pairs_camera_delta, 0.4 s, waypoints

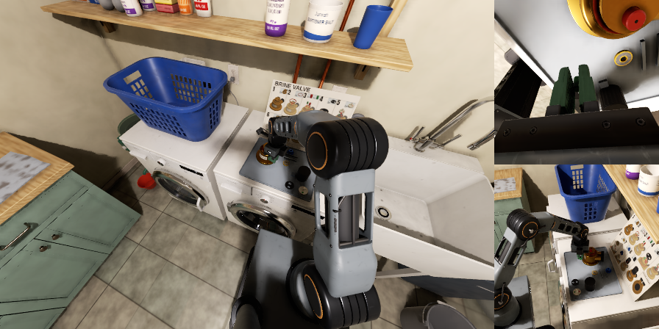R 119 -30 755, 0 59 81, 63 -63 45, 10. Base. Camera 698, 0 -58 -81

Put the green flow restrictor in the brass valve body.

position x=-27 y=-83 z=+29 rotation rx=-0.2 ry=-4.6 rz=-6.5 grip=-3 | base forward=+0 left=+0 turn_left=+0.0
